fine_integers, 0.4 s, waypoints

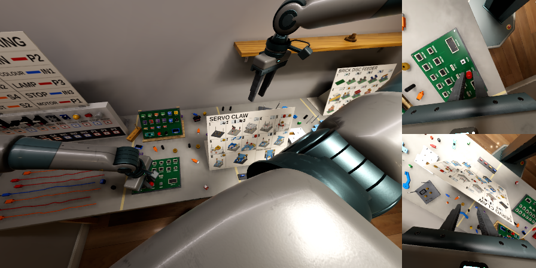R 377 -493 333, 0 0 -100, 0 100 0, 50. L 401 59 43, 0 1 -100, -72 69 1, 23. Base. Head -33 54. Camera 116 -42 698, 49 -32 -81, -55 -84 0
37676,-49347,33349,-2,31399,36,4990,40115,5868,4323,-12334,28883,94,2300,0,0,0,-5772,9423

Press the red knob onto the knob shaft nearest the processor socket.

37664,-49339,33335,-1,31402,39,4990,39894,5765,5496,-12342,28891,103,0,-13,14,1,-5768,9417
